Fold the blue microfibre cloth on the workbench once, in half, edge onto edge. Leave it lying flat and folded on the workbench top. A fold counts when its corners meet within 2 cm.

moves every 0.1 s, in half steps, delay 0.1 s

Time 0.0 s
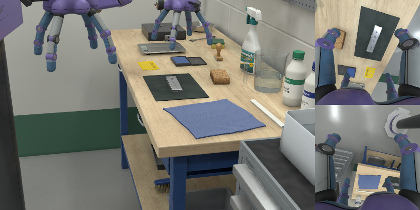C522 R440578532500600500534500594195t500390679i609500679m500609679r391500679 L518601664500600500466500406195t500610679i610500679m500390679r390500679

hold
Ri503500499r497500499
Ri513500494r487500494
Ri523500489r477500489
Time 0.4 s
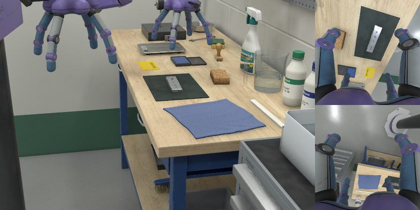C522 R440578532500600500534500594195t500390679i611500678m500609679r389500678 L518601664500600500466500406195t500610679i610500679m500390679r390500679

Ri526500486r474500486
Ri521500486r479500486
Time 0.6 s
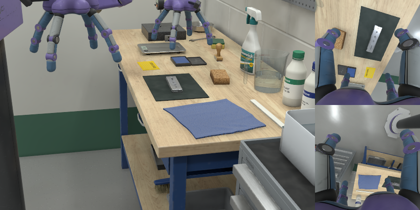C522 R440578532500600500534500594195t500390679i627500671m500609679r373500671 L518601664500600500466500406195t500610679i610500679m500390679r390500679

Ri513500490r487500490
Ri505500496r495500496
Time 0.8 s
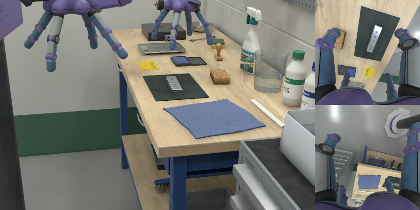C522 R440578532500600500534500594195t500390679i640500663m500609679r360500663 L518601664500600500466500406195t500610679i610500679m500390679r390500679

Ri505500496r495500496
Rt500501500i504500496m500499500r496500496
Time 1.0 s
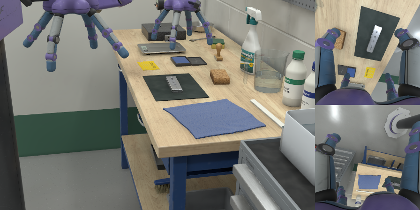C522 R440578532500600500534500594195t500390679i643500660m500609679r357500660 L518601664500600500466500406195t500610679i610500679m500390679r390500679

R502500501t500512500m500488500
R508500502t500512500i502500498r498500498
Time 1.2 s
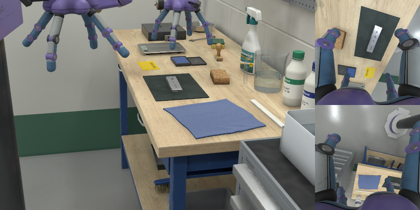C522 R440578532500600500534500594195t500392679i644500660m500608679r356500660 L518601664500600500466500406195t500610679i610500679m500390679r390500679

R518500505t500510499m500490499
R522498505t500506500m500490500
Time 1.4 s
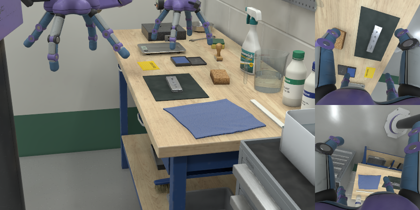C522 R441579532500600500534500594176t500402679i643500661m500598679r357500661 L518601664500600500466500406195t500610679i610500679m500390679r390500679

R524498506t500505500m500489500
R517498502t500505500m500488500
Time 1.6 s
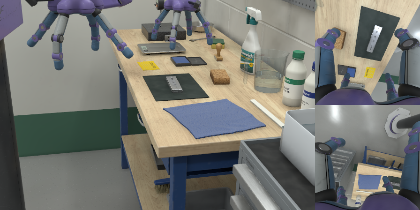C522 R444579533499600499534501594166t500406679i643500660m500592679r357500660 L518601665500600500466500406195t500610679i610500679m500390679r390500679

R508498502t500507500m500489500
Rt500508500m500489500
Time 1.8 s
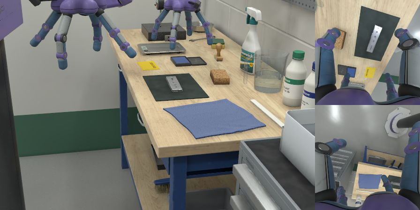C522 R445578533499600500534501594155t500409679i643500660m500585679r357500660 L518601664500600500466500406195t500610679i610500679m500390679r390500679

Rt500508500m500488500
Rt500508500m500488500
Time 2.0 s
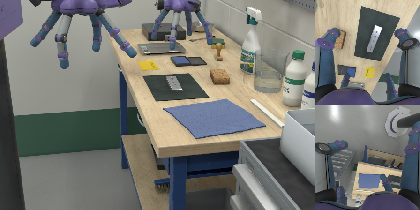C522 R445578533500600500534500594143t500415679i643500660m500578679r357500660 L518601664500600500466500406195t500610679i610500679m500390679r390500679

Rt500508500m500488500
Rt500508500m500488500
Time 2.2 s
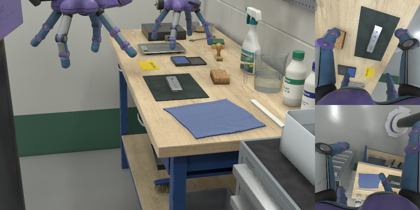C522 R445578533500600500534500594130t500420679i643500660m500570679r357500660 L518601664500600500466500406195t500610679i610500679m500390679r390500679

Rt500508500m500488500
Rt500508500m500488500
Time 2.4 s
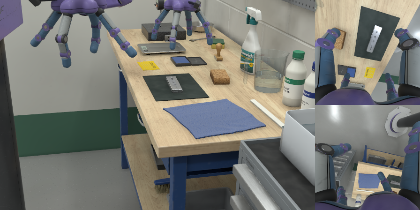C522 R445578533500600500534500594115t500426679i643500660m500561679r357500660 L518601664500600500466500406195t500610679i610500679m500390679r390500679

Rt500511500m500488500
Rt500512500m500487500
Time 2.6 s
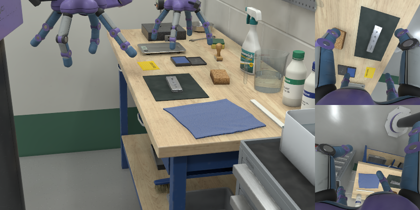C522 R445578533500600500534500594101t500433679i643500660m500554679r357500660 L518601664500600500466500406195t500610679i610500679m500390679r390500679

Rt500512500m500487500
R502500496t500512500m500487500
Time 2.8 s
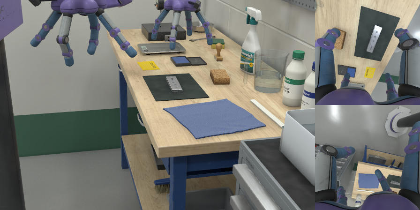C522 R445578533500600500534500594089t500439679i643500660m500548679r357500660 L518601664500600500466500406195t500610679i610500679m500390679r390500679

R506498494499500497500t500512500m500487500
R507498490t500513500m500494500
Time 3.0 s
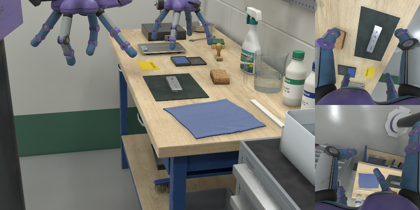C522 R445578533500600500534500594073t500447679i643500660m500540679r357500660 L518601664500600500466500406195t500610679i610500679m500390679r390500679

R508496489500500496500t500513500m500495500
R510496485500500496500t500513500
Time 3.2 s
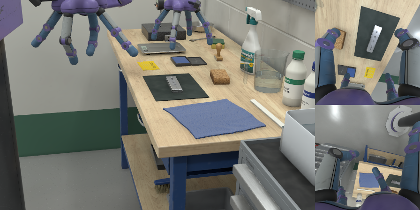C522 R446578532501600500534500594060t500455679i643500660m500536679r357500660 L518601664500600500466500406195t500610679i610500679m500390679r390500679

R513496480501500494500t500503499m500494498
R515496476499502493500t500510495i500500499m500482492r500500499
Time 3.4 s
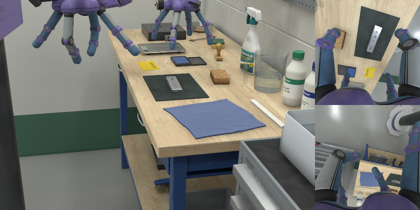C522 R448578530503600500534499594051t500463679i643500660m500534679r357500660 L518601664500600500466500406195t500610679i610500679m500390679r390500679

R518496475499502493500t500504499i503500497m500495498r497500497
R519496474499502493500t500511497i501500499m500489495r499500499
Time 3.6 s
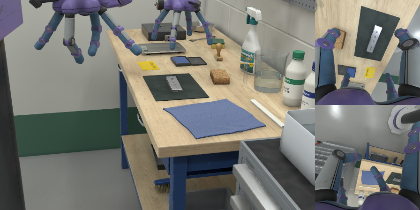C522 R450577527507600500534498594035t500468676i641500662m500523675r359500662 L518601664500600500466500406195t500610679i610500679m500390679r390500679

R519496469500502491500t500515494i498500501m500484491r502500501
R521496466500502491500t500497502i503500497m500510504r497500497
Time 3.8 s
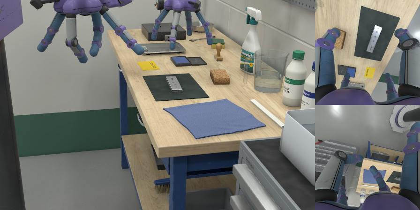C522 R452577524509600500535497594028t500472676i640500663m500520674r360500663 L518601664500600500466500406195t500610679i610500679m500390679r390500679

R521498464498502490500
R524498463498502490500t500490505i506500495r494500495
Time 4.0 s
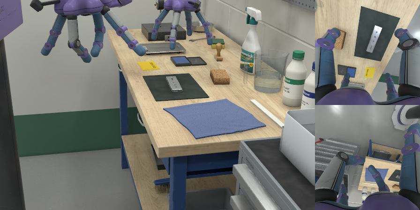C522 R454576520512599500535495593029t500473676i637500665m500521674r363500665 L518601664500600500466500406195t500610679i610500679m500390679r390500679

R525500461498504490500
R524502459498504490500i504500497r496500497
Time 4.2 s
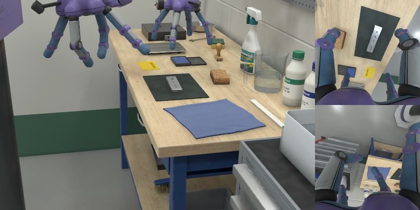C522 R457576516516599500536494593044t500467678i639500664m500532678r361500664 L518601664500600500466500406195t500610679i610500679m500390679r390500679

R524504459498504490500i505500496r495500496
R527508458500504491500i505500496r495500496
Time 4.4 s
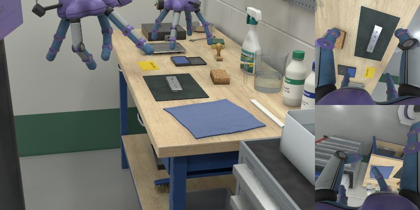C522 R459576512519598500537493593046t500467679i641500662m500533679r359500662 L518601665500600500466500406195t500610679i610500679m500390679r390500679

R527510458498506490500i504500496r496500496
R526512459498506490500
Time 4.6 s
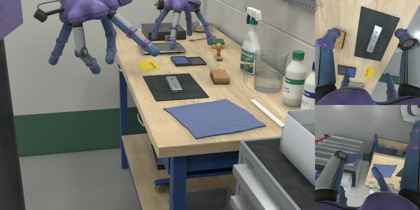C522 R462577507522598499538492592046t500467679i643500660m500533679r357500660 L518601664500600500466500406195t500610679i610500679m500390679r390500679

R530518460500506491500
R530520461500506491500
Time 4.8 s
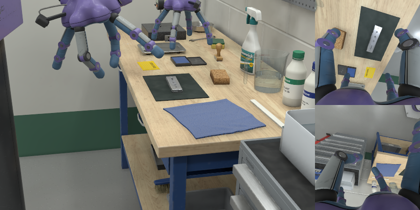C522 R465579503526597499540490591046t500467679i645500658m500533679r355500658 L518601664500600500466500406195t500610679i610500679m500390679r390500679

R529522466499506493500
R533526468501506494500
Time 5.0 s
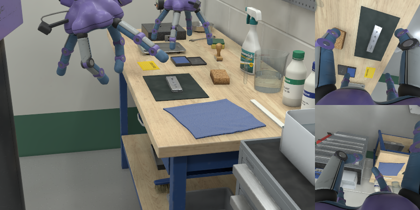C522 R468581499528596499542489590046t500467679i646500658m500533679r354500658 L518601664500600500466500406195t500610679i610500679m500390679r390500679

R535530473500506496500
R539534478499506497500
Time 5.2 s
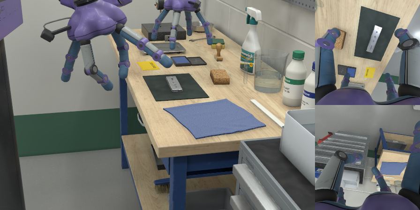C522 R471583496530595499543487589046t500467679i646500658m500533679r354500658 L518601664500600500466500406195t500610679i610500679m500390679r390500679

R537538481499506497500
R536538487501506498500
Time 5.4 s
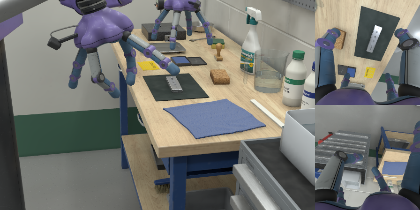C522 R475587494531595499545486588046t500467679i646500658m500533679r354500658 L518601664500600500466500406195t500610679i610500679m500390679r390500679

R538540493501506498500
R541540499
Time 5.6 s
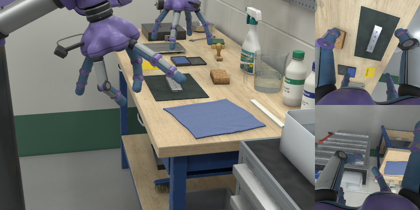C522 R479591492532595500546485587046t500467679i646500658m500533679r354500658 L518601664500600500466500406195t500610679i610500679m500390679r390500679

R542540506500504500500
R544540512502506501500
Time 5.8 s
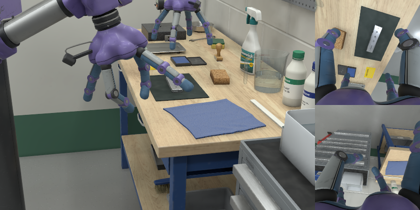C522 R483595492532595500547484587046t500467679i646500658m500533679r354500658 L518601664500600500466500406195t500610679i610500679m500390679r390500679

R546540520
R548538525499502502500
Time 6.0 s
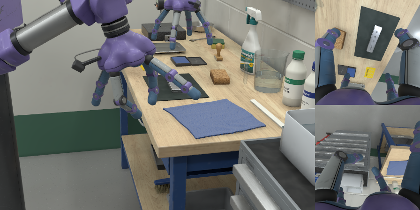C522 R488599494532595500549483586046t500467679i646500658m500533679r354500658 L518601664500600500466500406195t500610679i610500679m500390679r390500679

R547534532501502503500
R547532539501502503500
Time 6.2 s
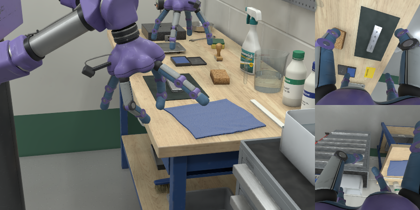C522 R493603497531595500549484585046t500467679i646500658m500533679r354500658 L518601664500600500466500406195t500610679i610500679m500390679r390500679

R546530542500502504500
R547528548500500504500
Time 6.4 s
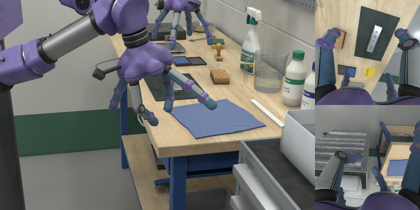C522 R498607501529596501550484585046t500467679i646500658m500533679r354500658 L518601664500600500466500406195t500610679i610500679m500390679r390500679

R545524551498498504500
R542520556498498504500
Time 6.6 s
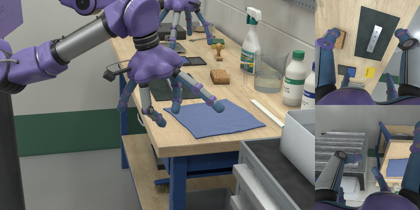C522 R504610507527596501550485585046t500467679i646500658m500533679r354500658 L518601664500600500466500406195t500610679i610500679m500390679r390500679

R541516560497498505500
R540514562497496505500
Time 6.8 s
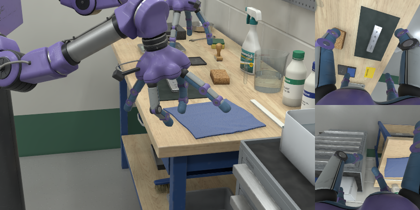C522 R507612512526597501550486585046t500467679i646500658m500533679r354500658 L518601664500600500466500406195t500610679i610500679m500390679r390500679

R538510561497496505500
R535508562497496505500
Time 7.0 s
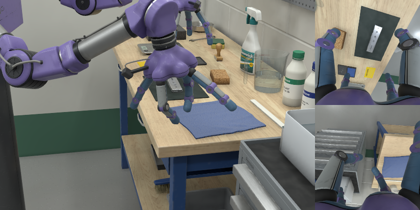C522 R511613519524597501549487586046t500467679i646500658m500533679r354500658 L518601664500600500466500406195t500610679i610500679m500390679r390500679

R534504563497496505500
R531502562498494504500
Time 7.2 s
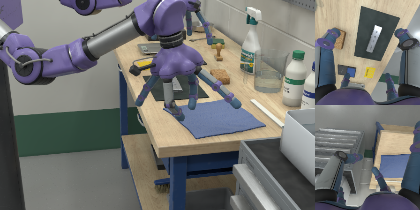C522 R515614525522598500548489587046t500467679i646500658m500533679r354500658 L518601664500600500466500406195t500610679i610500679m500390679r390500679

R527500560498494504500
R525498556495494504500
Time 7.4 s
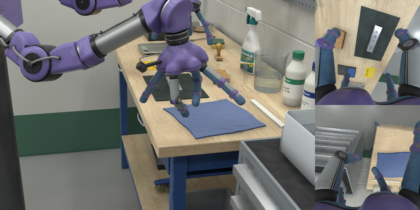C522 R518614532520598500546490588046t500467679i646500658m500533679r354500658 L518601664500600500466500406195t500610679i610500679m500390679r390500679

R523496555495494504500
R518494551496494503500
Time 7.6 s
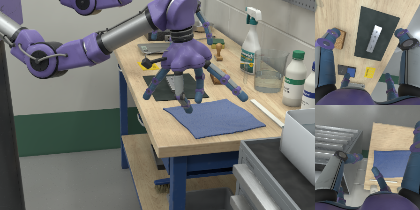C522 R520614537519598499544492589046t500467679i646500658m500533679r354500658 L518601664500600500466500406195t500610679i610500679m500390679r390500679

R516494547496496503500
R516494542496496503500
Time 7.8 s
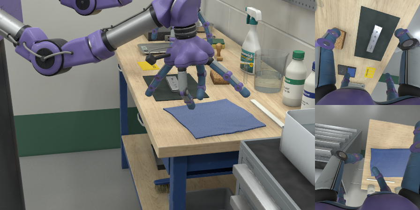C522 R522613543518598498542494590046t500467679i646500658m500533679r354500658 L518601664500600500466500406195t500610679i610500679m500390679r390500679

R513494539498496504500
R510494532498496504500
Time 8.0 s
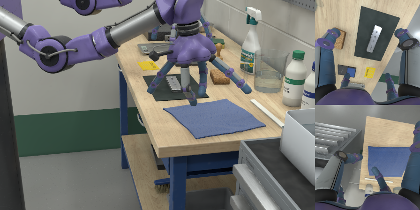C522 R524613547517599497541495591046t500467679i646500658m500533679r354500658 L518601664500600500466500406195t500610679i610500679m500390679r390500679

R508494527
R507496524497498501500
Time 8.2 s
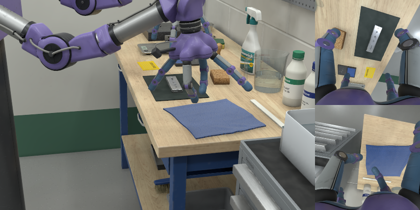C522 R525612550515599497540497592046t500467679i646500658m500533679r354500658 L518601664500600500466500406195t500610679i610500679m500390679r390500679

R506496519
R502496513500498500500
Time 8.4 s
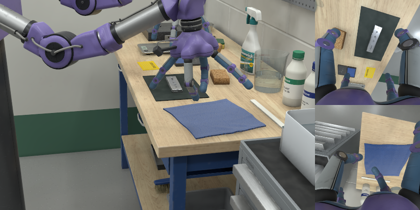C522 R526611553515599496540498592046t500467679i646500658m500533679r354500658 L518601664500600500466500406195t500610679i610500679m500390679r390500679

R502498505500498500500
hold
